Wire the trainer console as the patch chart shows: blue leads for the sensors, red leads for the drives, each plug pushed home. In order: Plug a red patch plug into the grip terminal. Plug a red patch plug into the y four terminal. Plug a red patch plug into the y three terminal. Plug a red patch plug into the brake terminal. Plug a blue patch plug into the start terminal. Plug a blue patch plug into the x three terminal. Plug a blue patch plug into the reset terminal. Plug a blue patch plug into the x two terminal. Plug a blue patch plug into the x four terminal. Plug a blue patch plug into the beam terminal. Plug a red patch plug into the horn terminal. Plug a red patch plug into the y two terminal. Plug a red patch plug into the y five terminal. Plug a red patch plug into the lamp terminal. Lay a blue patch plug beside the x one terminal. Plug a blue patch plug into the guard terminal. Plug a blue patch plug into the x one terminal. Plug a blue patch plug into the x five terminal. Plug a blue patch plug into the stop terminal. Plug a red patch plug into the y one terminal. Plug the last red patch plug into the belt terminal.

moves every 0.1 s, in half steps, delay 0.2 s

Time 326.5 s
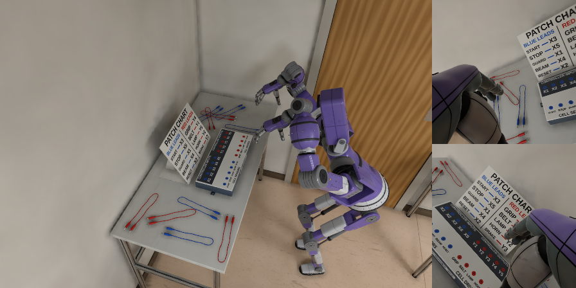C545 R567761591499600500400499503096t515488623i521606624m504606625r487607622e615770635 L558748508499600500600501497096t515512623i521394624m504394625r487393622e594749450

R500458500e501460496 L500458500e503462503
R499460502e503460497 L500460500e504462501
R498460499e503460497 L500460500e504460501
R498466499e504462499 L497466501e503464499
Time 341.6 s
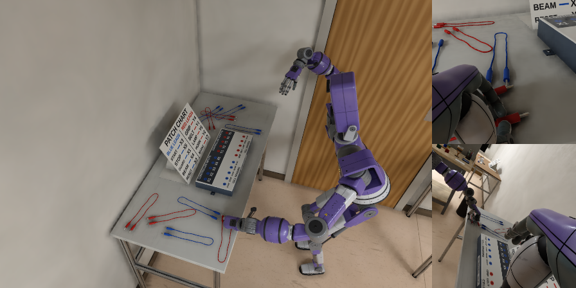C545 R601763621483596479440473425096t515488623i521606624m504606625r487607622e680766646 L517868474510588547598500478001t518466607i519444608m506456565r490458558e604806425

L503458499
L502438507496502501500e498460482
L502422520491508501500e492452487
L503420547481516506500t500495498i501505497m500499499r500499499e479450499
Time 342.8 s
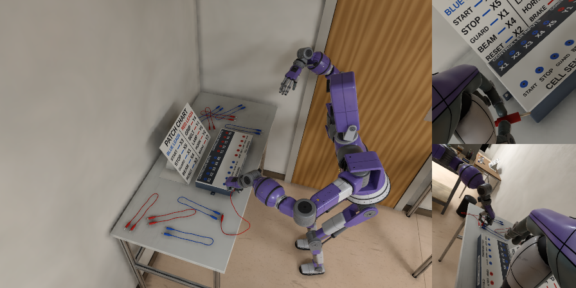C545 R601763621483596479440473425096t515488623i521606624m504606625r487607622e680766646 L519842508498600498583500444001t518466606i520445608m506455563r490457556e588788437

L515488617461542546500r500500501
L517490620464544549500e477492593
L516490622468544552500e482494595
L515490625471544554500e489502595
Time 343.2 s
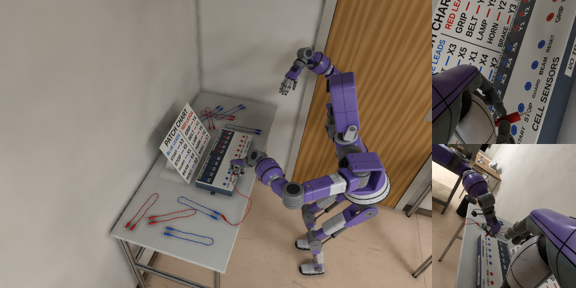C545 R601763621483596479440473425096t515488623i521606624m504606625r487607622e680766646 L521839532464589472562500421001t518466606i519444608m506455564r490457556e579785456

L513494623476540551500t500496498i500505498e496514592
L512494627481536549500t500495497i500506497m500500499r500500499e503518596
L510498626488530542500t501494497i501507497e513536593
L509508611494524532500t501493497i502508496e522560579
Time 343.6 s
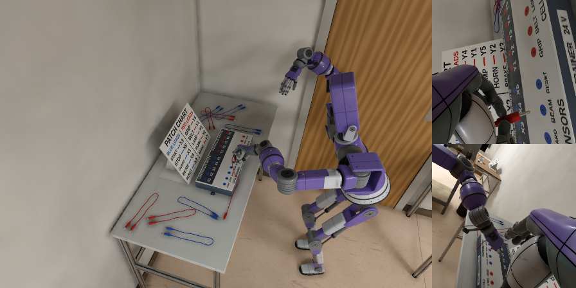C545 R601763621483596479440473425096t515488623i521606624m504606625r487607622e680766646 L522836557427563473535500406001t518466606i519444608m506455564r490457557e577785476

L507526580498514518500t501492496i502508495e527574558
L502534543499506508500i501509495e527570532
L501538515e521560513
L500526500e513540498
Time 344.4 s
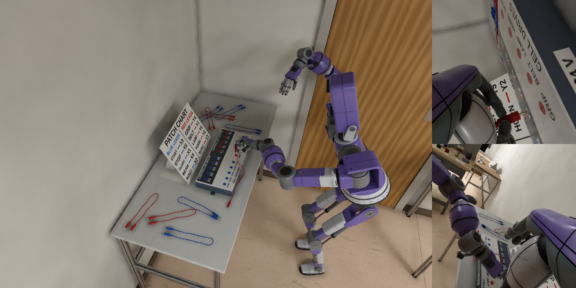C545 R601763620483596479440473425096t515488623i521606624m504606625r487607622e680766646 L524841582411542483518500402001t518466607i519445608m506455563r490457556e584803494

hold
hold
L501504498498500499500
L501510498496500499500e504510501
L501512498496500499500e508516503
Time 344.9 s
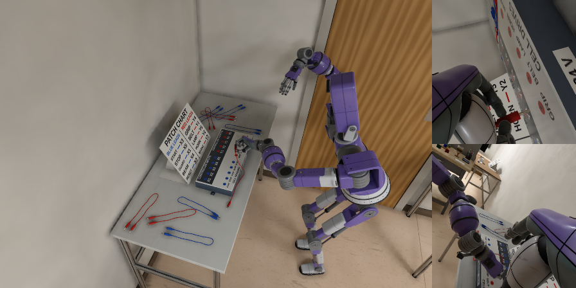C545 R601763621483596479440473425096t515488623i521606624m504606625r487607622e680766646 L524842582411542483518500402001t518466607i519444608m506455564r490457557e584803494

L503512499496500499500e508516503
L503510499496500501500e506512502
L503512499e506516502
L502510501e508518501
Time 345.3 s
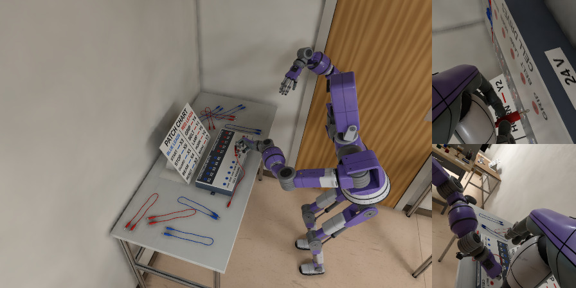C545 R601763621483596479440473425096t515488623i521606624m504606625r487607622e681766646 L524844581411542482518497402001t518466607i519444608m506455564r490457557e585805494

L502508501e508518501
L504508501e508516501
L503506499e506512500
L503504499e504508499
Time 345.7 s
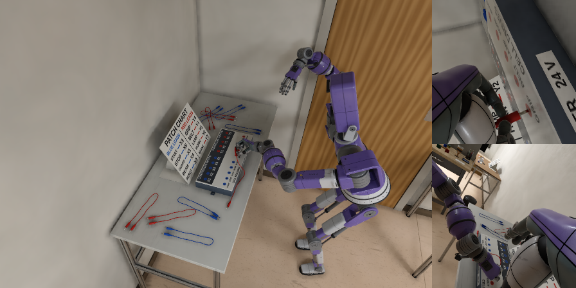C545 R601763621483596479440473425096t515488623i521606624m504606625r487607622e680766646 L525846581411542482518496402001t518466607i519444608m506455564r490457557e586809495

L503506499
hold
L500504500i501505497
Lt500495497i501506497r500500499
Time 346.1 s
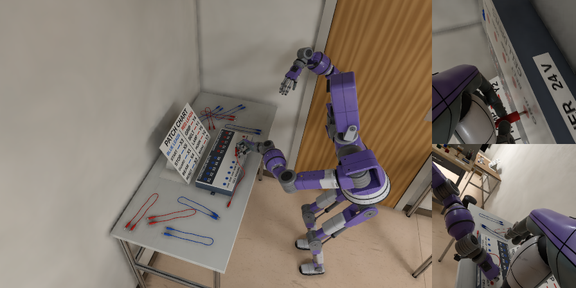C545 R601763621483596479440473425096t515488623i521606624m504606625r487607622e681766646 L525847581411541482518496402001t518466607i519444608m506455564r490457557e587811494

Lt500494496i501507496m500500499
Lt500493496i501508496
Lt500491495i502510494
L500508500t501485492i503514491
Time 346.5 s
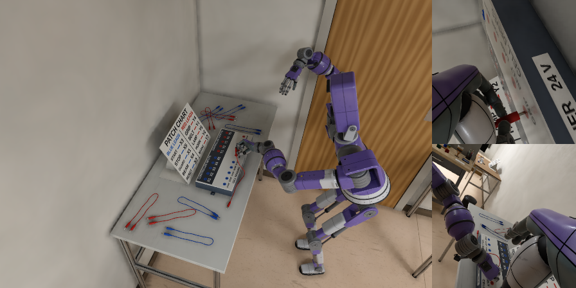C545 R601763621483596479440473425096t515488623i521606624m504606625r487607622e681766646 L525847581411541482518496402001t518466606i519444608m506455563r490457556e587811495

L501516498t502483490i504516489
L501522498i504517489
L499524497
L499528497t502483490
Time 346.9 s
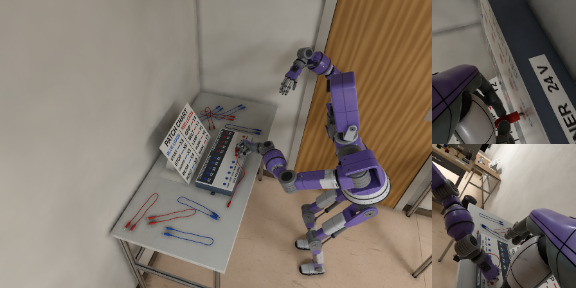C545 R601763621483596479440473425096t515488623i521606624m504606625r487607622e681766646 L525848581411541482518496402001t517466607i519444608m506455563r490457556e588811495

L501528498
L499522497
L499518497
hold
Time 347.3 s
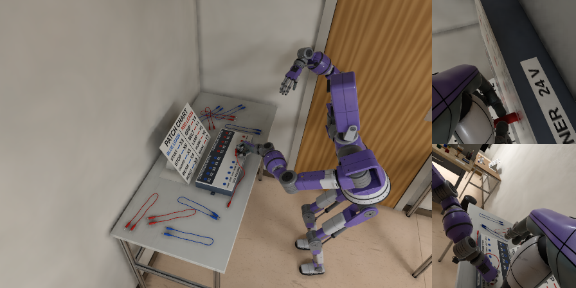C545 R602763620483596479440473425096t515488623i521606624m504606625r487607622e681766646 L525850581411541482518497402001t514465606i518444609m506455563r490457556e589813495

hold
L501506498t503490496i502511494
L502498501500500500500t500499500i500501500
L508490503t500501500i500499500
L516480503t500502500i500498500
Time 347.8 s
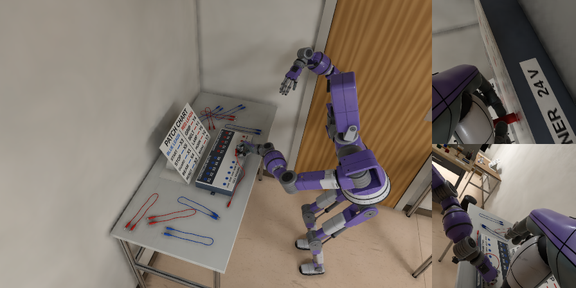C545 R602763620483596479440473425096t515488623i521606624m504606625r487607622e681766646 L525851581411542482518497402000t514465606i518444609m506455563r490457556e589813495

L520462505t500503500i500498499
L516448503t501501500i500498500m500500502r500501501e485474495
L508432501t502505500i499493499m500501506r500501505
L504418495499498497500t502510500i499488499r500502506
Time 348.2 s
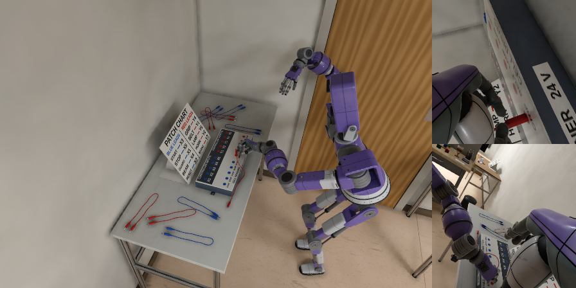C545 R601763621483596479440473425096t515488623i521606624m504606625r487607622e681766646 L529845582411541482518497402004t514468606i518442609m506455563r490457556e588812494

L499412466501492490500t501515501i498484499m500500506r500502506
L493414434502484482500t498514506i497483503m500500506r500501505
L489436401505476472500t498515513i498483512e476462435
L487458382508472465500t499516516i499483517r500500502
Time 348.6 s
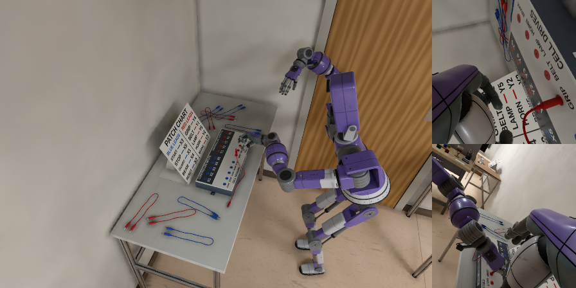C545 R601763621483596479440473425096t515488623i521606624m504606625r487607622e681766646 L529829578413545480521497402023t516480607i517428608m506456570r490460563e584805491

L485480368510466459500t500520511i500487512
L483490370513462456500t503518504i500486504
L482494372518458453500t502512500i501490500
L480496373520456452500t500505499i500493499e504492432
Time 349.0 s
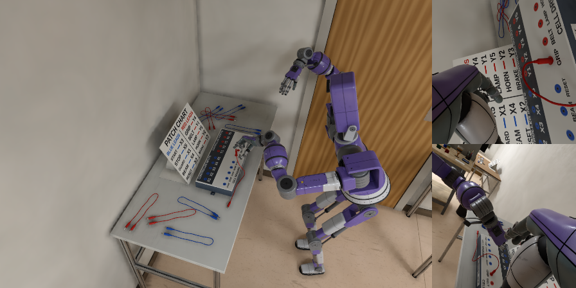C545 R601763620483596479440473425096t515488623i521606624m504606625r487607622e681766646 L527822553432566467539494408056t514502624i515406625m506456574r490460566e580799477

L479498368525454451500
L477500368528454455500i500499500
L478512366529454457500
L480528371529458463500
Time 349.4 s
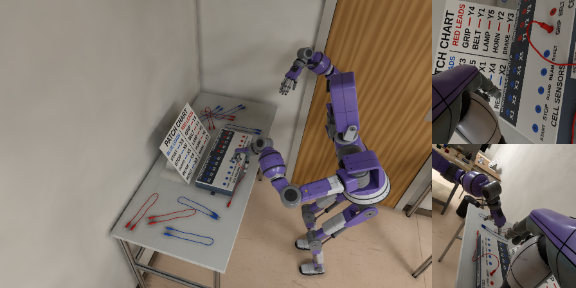C545 R601763621483596479440473425096t515488623i521606624m504606625r487607622e681766646 L525822527469588465563491423068t515510624i515397624m506456574r490460566e581799462

L483554380530460468500
L488576399528464474500
L490590431523470481500
L492592461518478485500
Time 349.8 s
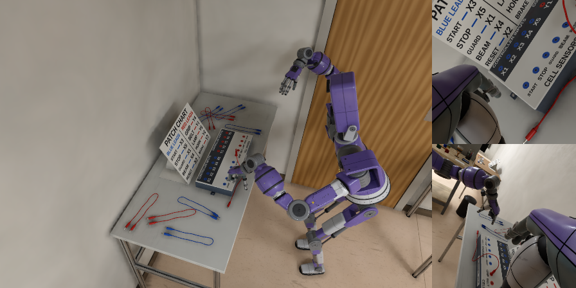C545 R601763621483596479440473425096t515488623i521606624m504606625r487607622e681766646 L523829503501598480580488441069t515510623i515396624m506456574r490460566e587803447

L497584484511488491500
L500570494505494497500e516524495
L501558498
L499544497
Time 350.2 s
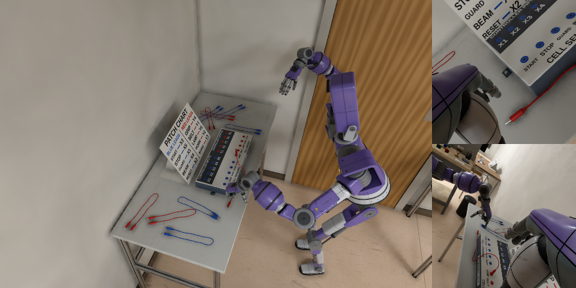C545 R601763621483596479440473425096t515488623i521606624m504606625r487607622e681766646 L522847496512599493586486451069t515510623i515396624m506456574r490460566e593811442

L498538499500500500500
L499540502
L499536504
L499528502
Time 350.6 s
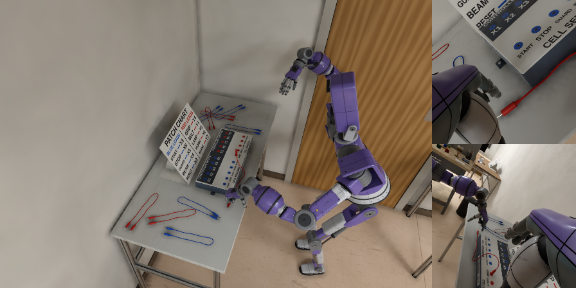C545 R601763621483596479440473425096t515488623i521606624m504606625r487607622e681766646 L522856495512599493586486452069t515510623i515396624m506456574r490460566e595814442

L500520500
L501516498
L500508500
L503506499
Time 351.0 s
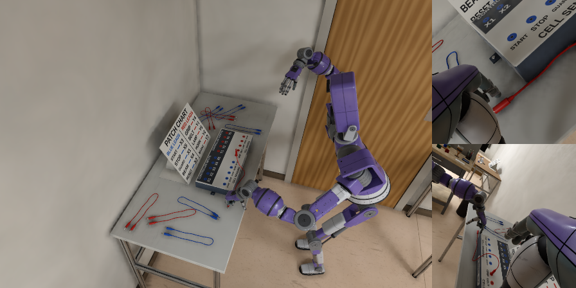C545 R601763621483596479440473425096t515488623i521606624m504606625r487607622e681766646 L522862496512599493586486452069t515510623i515396624m506456574r490460566e596817443

L513502494
L524500485
L531500483
L532502481
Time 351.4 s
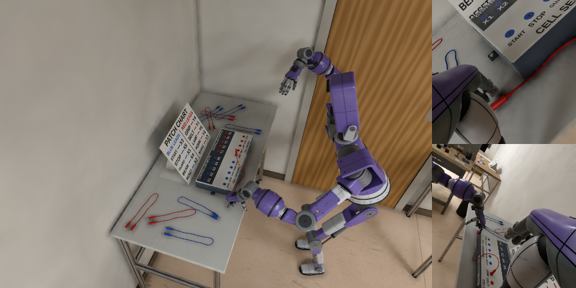C545 R601763621483596479440473425096t515488623i521606624m504606625r487607622e681766646 L523863495512599493586486452069t515510623i515396624m506456574r490460566e597818443

L531500483
L527496484
L516486491
L503476499
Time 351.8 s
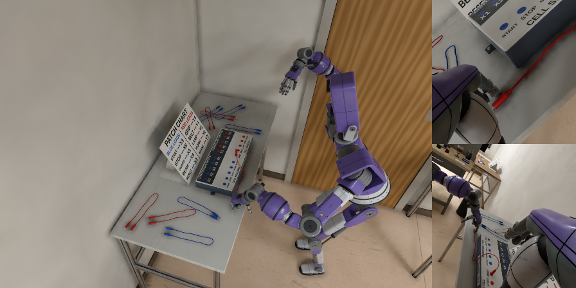C545 R601763621483596479440473425096t515488623i521606624m504606625r487607622e681766646 L530863491512599493586486452069t515510623i515396624m506456574r490460566e603819435

L495478503
hold
hold
hold
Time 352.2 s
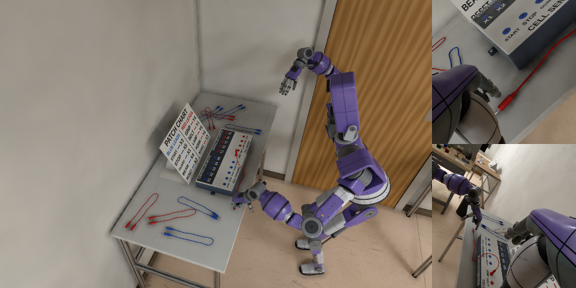C545 R601763621483596479440473425096t515488623i521606624m504606625r487607622e681766646 L530859491512599493586486452069t515510623i515396624m506456574r490460566e602818435

hold
L500496500t500499501
L500478500500504500500t500490501i500506501
L503454499503510499500t500486500i500511501
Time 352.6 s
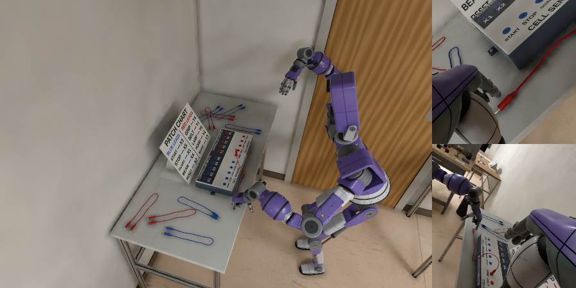C545 R601763621483596479440473425096t515488623i521606624m504606625r487607622e681766646 L530859490512599493586486452069t515510623i515396624m506456574r490460566e602817435

L509426499505528497500t500487497i500513499
L518408498508548496500t500490492i500512493
L523406499510558495500t501488484i500512485
L525410500511562493500t501490486i501511484
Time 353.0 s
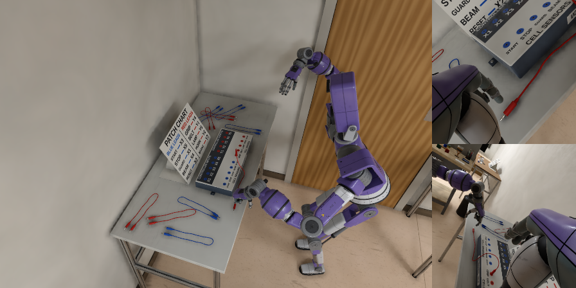C545 R601763621483596479440473425096t515488623i521606624m504606625r487607622e681766646 L531848490512599494579486440047t515495623i515410625m506456574r490460566e601814434

L525418500509556492500t501490490i501510490
L525424502506550494500t501489496i502510496
L523434501506538496500t501489499i501510500
L519446500504526495500t500498499i500501499
